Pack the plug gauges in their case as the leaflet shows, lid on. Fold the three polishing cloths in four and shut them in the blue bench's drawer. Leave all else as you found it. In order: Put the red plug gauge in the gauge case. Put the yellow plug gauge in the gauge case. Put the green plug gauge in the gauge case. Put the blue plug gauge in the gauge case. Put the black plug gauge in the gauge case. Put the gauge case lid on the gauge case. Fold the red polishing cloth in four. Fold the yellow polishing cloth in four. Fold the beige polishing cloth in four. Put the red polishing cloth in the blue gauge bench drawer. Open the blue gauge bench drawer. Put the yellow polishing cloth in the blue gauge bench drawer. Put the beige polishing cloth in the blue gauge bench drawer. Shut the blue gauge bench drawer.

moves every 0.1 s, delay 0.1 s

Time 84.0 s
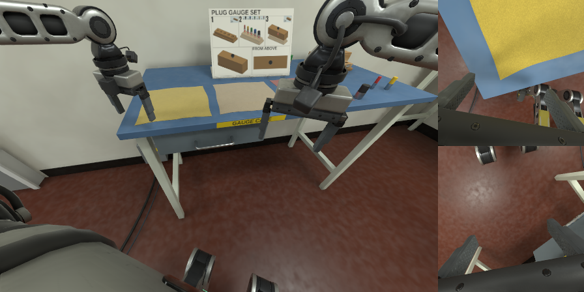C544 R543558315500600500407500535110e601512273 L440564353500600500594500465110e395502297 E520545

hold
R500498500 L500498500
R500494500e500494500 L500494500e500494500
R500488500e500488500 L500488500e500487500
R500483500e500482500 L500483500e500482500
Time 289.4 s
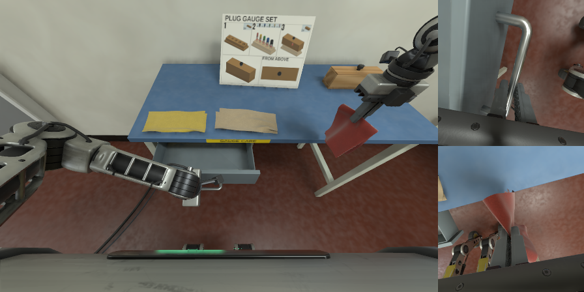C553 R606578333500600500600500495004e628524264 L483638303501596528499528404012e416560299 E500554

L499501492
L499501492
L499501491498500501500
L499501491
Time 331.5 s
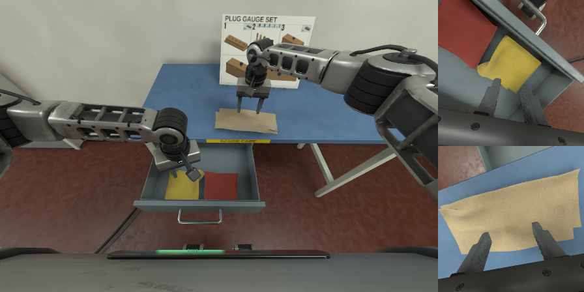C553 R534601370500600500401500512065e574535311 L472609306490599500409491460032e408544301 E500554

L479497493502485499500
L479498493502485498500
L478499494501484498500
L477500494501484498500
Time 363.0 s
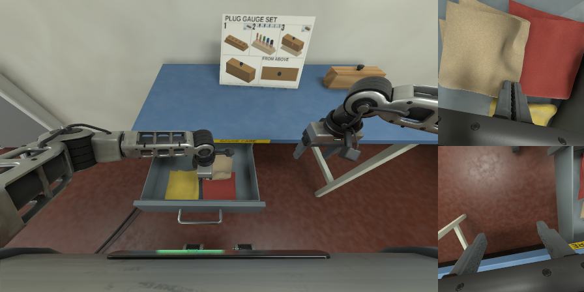C553 R575598314501600501400501502080e627531266 L492638317500600500498500400003e425565300 E500554

L498506500
L498506500
L499505500
L499505500
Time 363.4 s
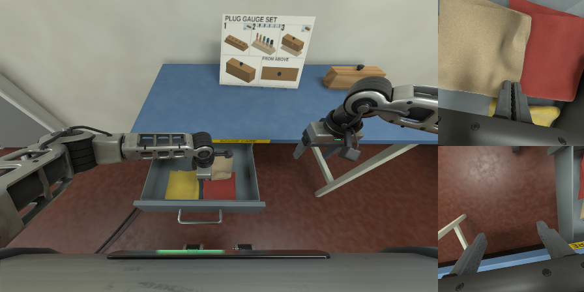C553 R575598314501600501400501502080e627531266 L492641317500600500498500400003e425566299 E500554

L499505500
L498505500
L498506500
L498506500499499500500
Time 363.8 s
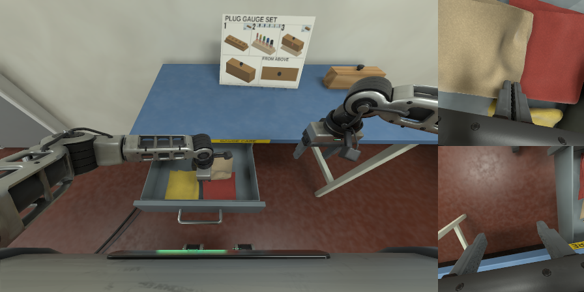C553 R575598314501600501400501502080e627531266 L491643317500600500498500400003e424567299 E500554

L499506500
L500500500500500500500
hold
hold
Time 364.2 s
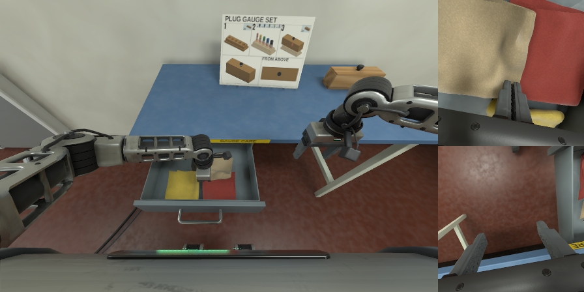C553 R575598314501600501400501502080e627531266 L491644317500600500498500400003e424567298 E500554

hold
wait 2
L501497500
L501493500
L500487500
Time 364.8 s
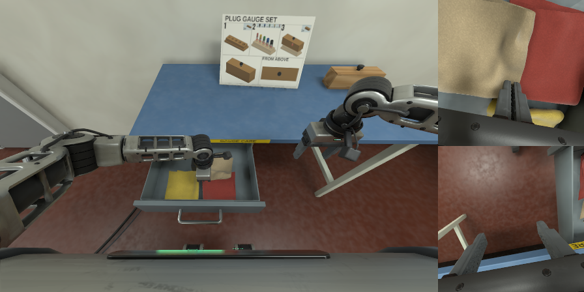C553 R575598314501600501400501502080e627531266 L491643317500600500498500400003e424567298 E500554

L500483500
L503481501
L507482501500501500500
L512486501
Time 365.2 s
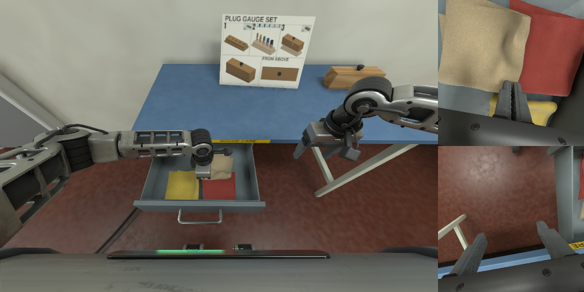C553 R575598314501600501400501502080e628531266 L491636317500600500498500400003e423564300 E500554

L517490501
L520495502
L520499502
L520502502
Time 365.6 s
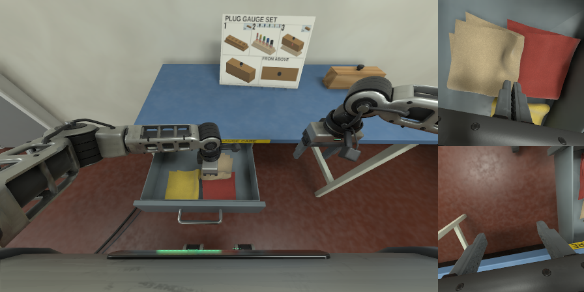C553 R575598314501600501400501502080e627531266 L498632318500600500497500400003e429564302 E500554

L519504501
L514504501
L509503502
hold
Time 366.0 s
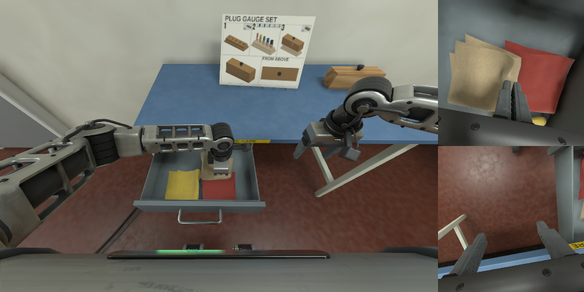C553 R575598314501600501400501502080e627531266 L506633318500600500497500400003e437565303 E500554

L501500500
hold
L500500500
hold
L501501501
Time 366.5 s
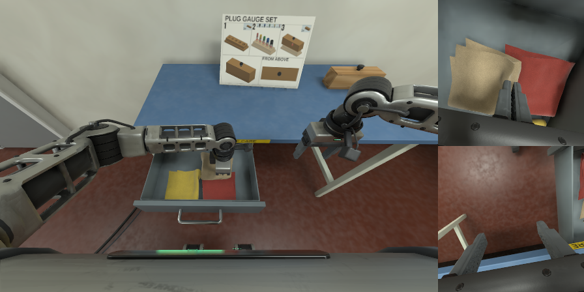C553 R575598314501600501400501502080e627531266 L507633319500600500497500400003e438565303 E500554

L503501501
L504502500
L505503500
L505503500
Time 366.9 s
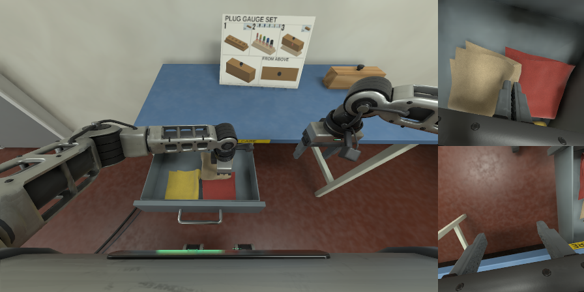C553 R575598314501600501400501502080e627531266 L508634319500600500497500400003e439565303 E500554

L504503500
L504503500500499500500
L504503500
L504504500
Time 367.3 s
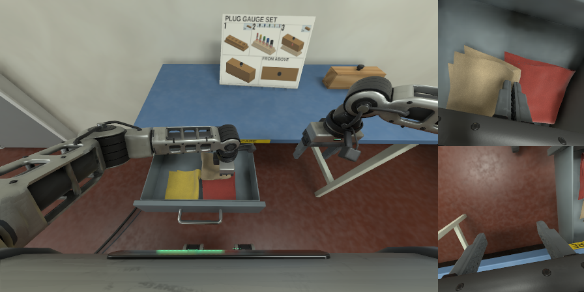C553 R575598314501600501400501502080e627531266 L510635319500600500498500400003e441566303 E500554

L504505500
L503505500
L503505500
L502505500
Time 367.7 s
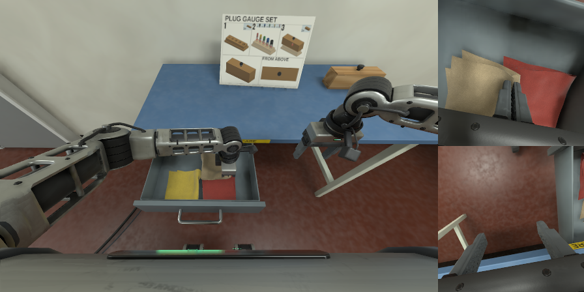C553 R575598314501600501400501502080e627531266 L512638319500600500498500400003e443567302 E500554

L501505499
L501505499
L501505500
L501505500
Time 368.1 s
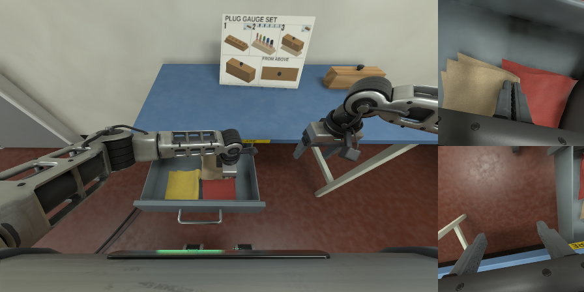C553 R575598314501600501400501502080e627531266 L513640319500600500498500400003e444568302 E500554

L500505499
L500505499
L501506499
L501506499
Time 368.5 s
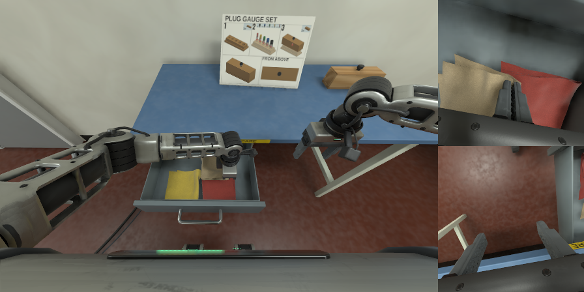C553 R575598314501600501400501502080e627531266 L513642318500600500498500400003e445569301 E500554

L501506499
L500506499
L500500500
hold
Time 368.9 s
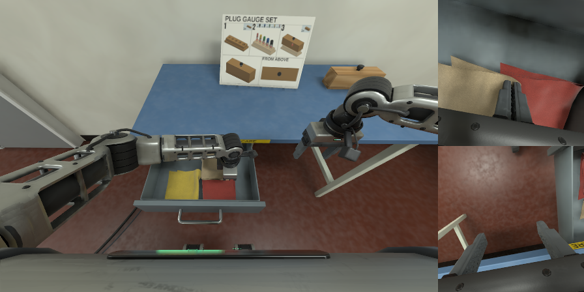C553 R575598314501600501400501502080e628531266 L513644318500600500498500400003e446570301 E500554

hold
hold
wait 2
L499495499
L498488499
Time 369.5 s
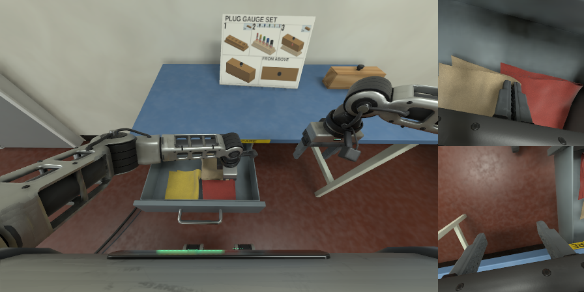C553 R575598314501600501400501502080e627531266 L513643318500600500498500400003e446570301 E500554

L497479499
L495473496500500501506
L491472491
L486475486500500500504
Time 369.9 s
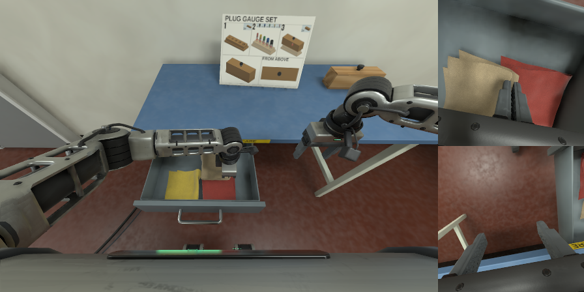C553 R575598314501600501400501502080e627531266 L512635317500600500498500400009e442567302 E500554

L483477481
L482479478500500500505
L481480477
L481482476500500501505
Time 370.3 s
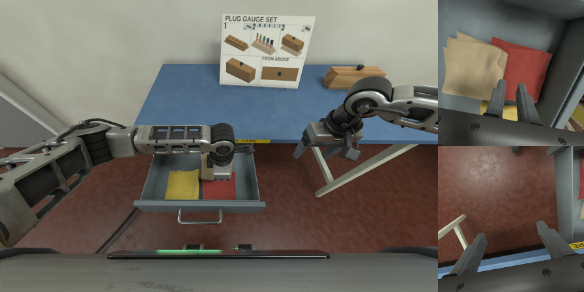C553 R575598314501600501400501502080e627531266 L505624309500600501498501400018e433564303 E500554

L481486475
L482490473499500500505
L483495470
L483499469499501500504e485501493
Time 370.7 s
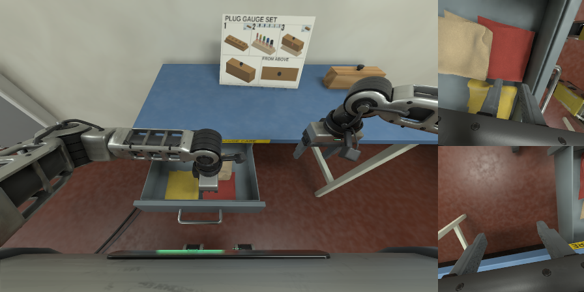C553 R575598314501600501400501502080e627531266 L496617298500600501498501400028e424563301 E500554

L484502469
L485503470500500501500
L487505471
L490506472
